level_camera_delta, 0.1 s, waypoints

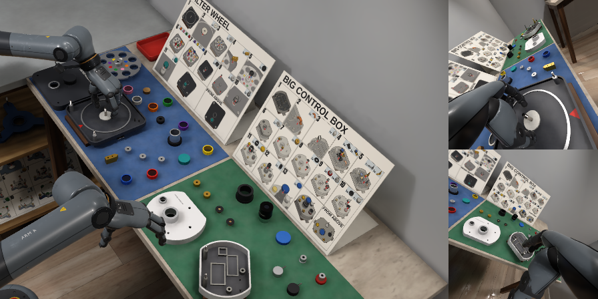R -115 1107 811, 0 100 0, 94 0 35, 96, tips 17 -13 122, 29 106 123, 6 107 125, -18 107 121. L -254 1270 1395, 0 100 0, -87 0 50, 31, tips 17 -14 123, 26 -78 125, 6 -44 75, -13 -40 66. Base. Camera 2180, 6 71 70, 100 -8 0

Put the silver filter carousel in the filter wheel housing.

R500500500 L499474503501500500499t499500500i500500500m500500500r500500500 B500500500
